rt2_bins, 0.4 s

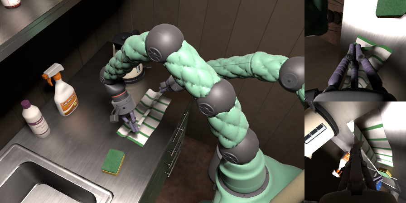R 299 545 1009, 2 66 -75, -3 -75 -66, 4. L 58 558 1001, -21 -50 -84, -65 71 -27, 4. Camera -424 252 1857, 58 28 -77, 44 -90 0

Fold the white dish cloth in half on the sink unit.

0 128 170 145 138 127 128 255 128 169 143 128 128 128 253
